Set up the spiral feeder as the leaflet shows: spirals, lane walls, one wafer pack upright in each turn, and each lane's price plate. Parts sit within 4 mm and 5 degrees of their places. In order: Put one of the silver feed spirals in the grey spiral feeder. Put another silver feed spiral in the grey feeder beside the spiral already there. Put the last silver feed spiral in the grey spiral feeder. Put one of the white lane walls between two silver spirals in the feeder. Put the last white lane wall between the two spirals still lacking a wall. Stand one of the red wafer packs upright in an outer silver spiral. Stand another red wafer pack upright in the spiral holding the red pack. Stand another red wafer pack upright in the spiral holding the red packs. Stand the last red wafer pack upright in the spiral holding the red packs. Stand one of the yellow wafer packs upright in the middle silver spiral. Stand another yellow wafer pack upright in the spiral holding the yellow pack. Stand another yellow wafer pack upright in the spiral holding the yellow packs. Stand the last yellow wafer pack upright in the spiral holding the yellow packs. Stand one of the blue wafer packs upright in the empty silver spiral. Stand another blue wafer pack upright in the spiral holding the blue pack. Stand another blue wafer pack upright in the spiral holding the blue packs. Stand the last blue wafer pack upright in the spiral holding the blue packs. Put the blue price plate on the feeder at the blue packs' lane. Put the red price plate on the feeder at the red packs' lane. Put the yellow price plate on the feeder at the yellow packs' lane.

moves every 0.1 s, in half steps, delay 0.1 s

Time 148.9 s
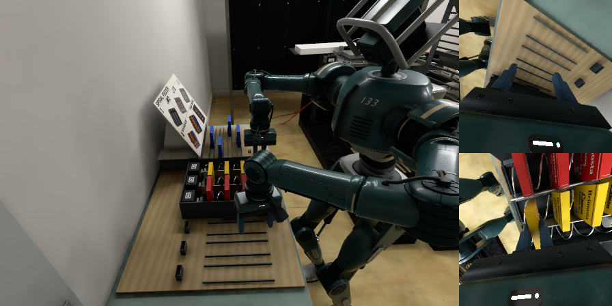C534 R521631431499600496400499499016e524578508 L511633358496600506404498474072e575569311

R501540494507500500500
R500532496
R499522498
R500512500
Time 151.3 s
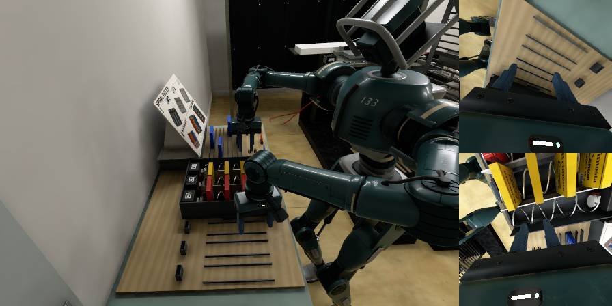C534 R507625453500600500400500500032e531576524 L511632358496600506404498474072e575569311

R444502592
R444502592
R443500593500500500503e531496535
R443500590e527496528
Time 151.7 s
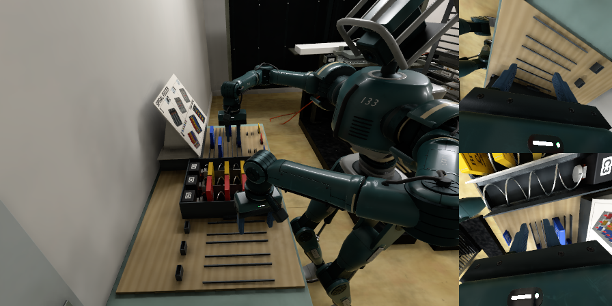C534 R493625475500600499400500500035e538576534 L511632358496600506404498474072e575568311

R443502590501500502497e521496522
R447508588
R454516577
R472530549
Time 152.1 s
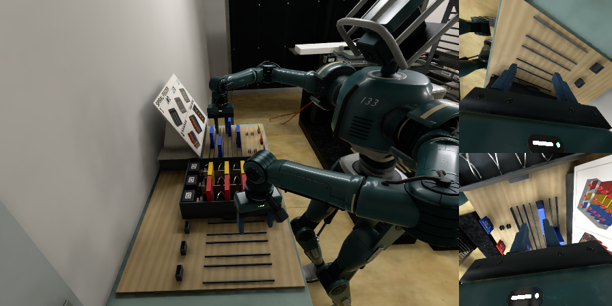C534 R483627491500600500400500500030e542576538 L511632358496600506404498474072e575569311

R488534519
R498520504
R500506500502502499504
hold
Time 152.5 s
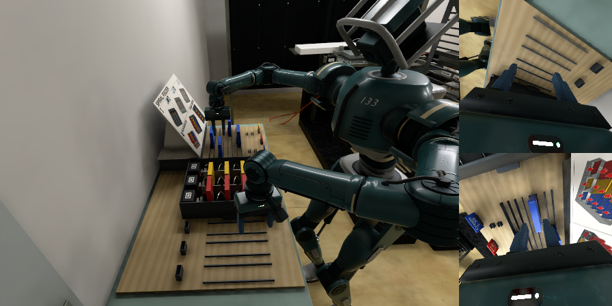C534 R482631494500600500400500500032e542578538 L511632358496600506404498474072e575569311

R499500498500500500500
R499500498500500500497
hold
hold
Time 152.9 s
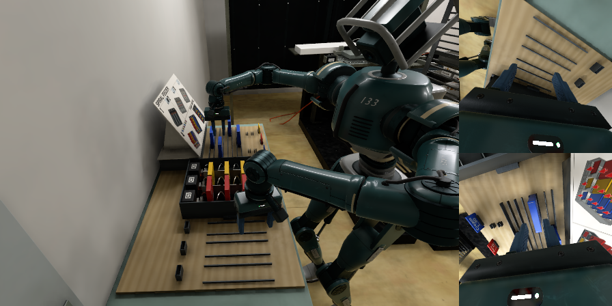C534 R482631494500600500400500501031e542578537 L511632358496600506404498474072e575569311

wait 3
R500516500498498501500
R500536500
R500550500
R502552499
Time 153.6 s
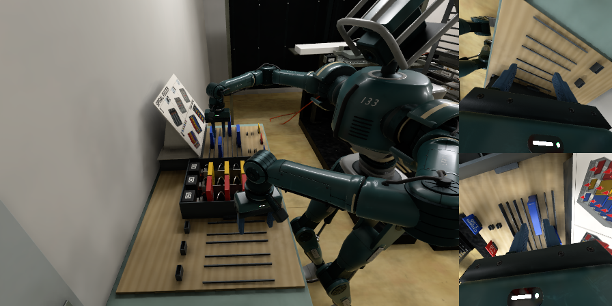C534 R481636494500600500400500500031e542580538 L511632358496600506404498474072e575569311

R502548499
R500540500
R500522500
R500506500
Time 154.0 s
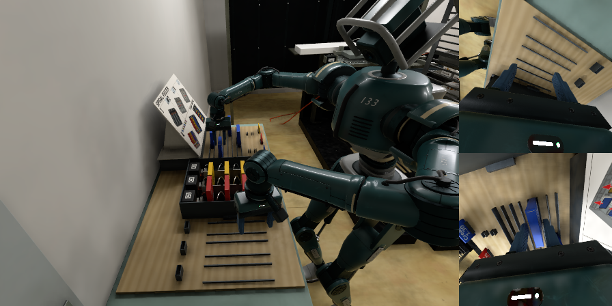C534 R482646493500600500400500500031e542583537 L511632358496600506404498474072e575569311

hold
hold
R500500500500500500481
hold
hold
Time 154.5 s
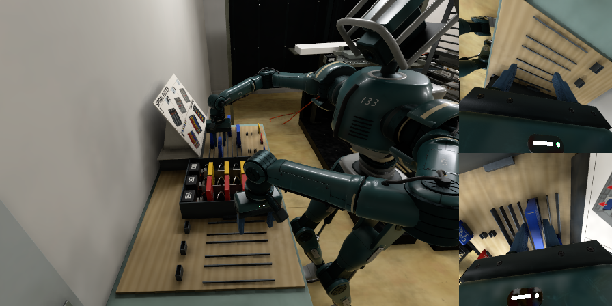C534 R482646493500600500400500500021e542583537 L511632358496600506404498474072e575569311

hold
R500500500
hold
R500490500500500500496
R500474500
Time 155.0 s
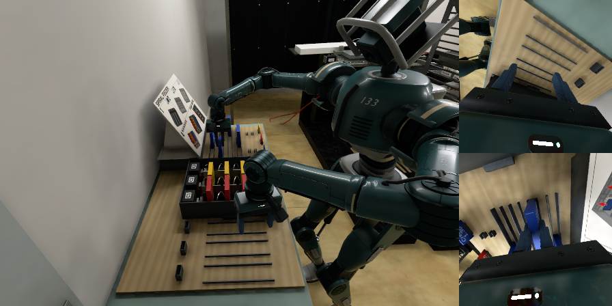C534 R482645493500600500400500500016e542582537 L511633358496600506404498474072e575569311

R500452496
R496434486
R493430467
R490434443
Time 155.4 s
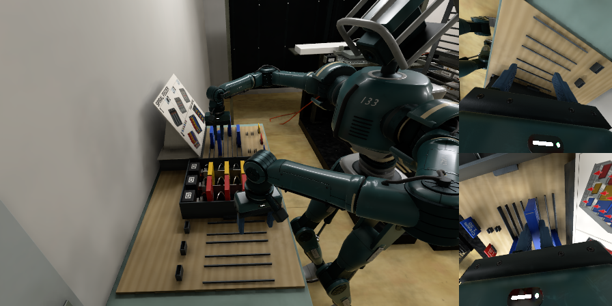C534 R481633490500600499400500500016e540579536 L511632358496600506404498474072e575569311

R486440426e462474455 Le500500500
R486440421
R487452419506500501500
R484474415513500501500
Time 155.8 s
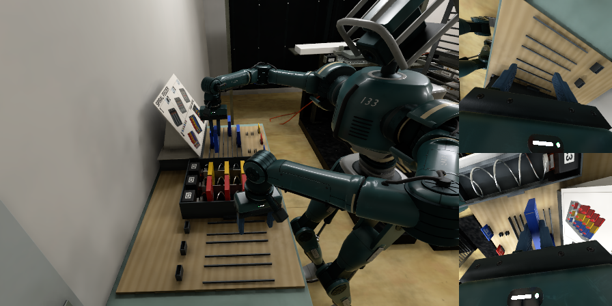C534 R478620473500600501400500500016e532574525 L511632358496600506404498474072e575569311

R483494414515500502500
R485504417513500501500
R488506429
R492506446503500501500
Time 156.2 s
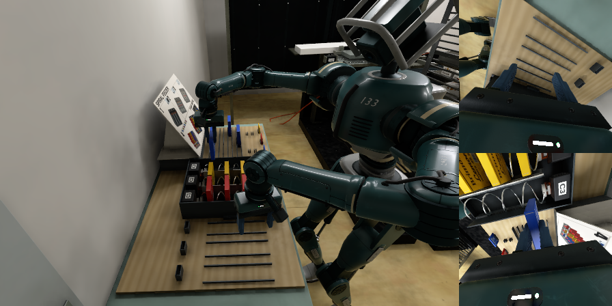C534 R475620456499599510400499500016e524572508 L511633358496600506404498474072e575569311

R493508467
R496512486
R500510496
hold
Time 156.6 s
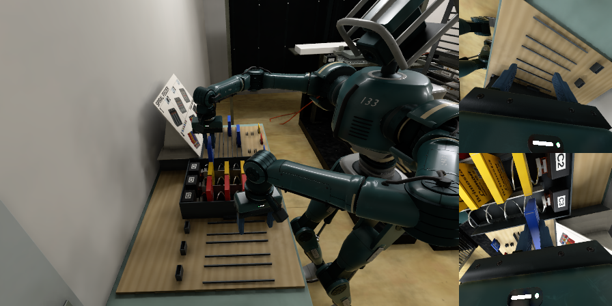C534 R475622451499599511400499500016e522573503 L511632358496600506404498474072e575569311

R500500500
hold
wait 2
R502512499497500499500
R503522498497498499500
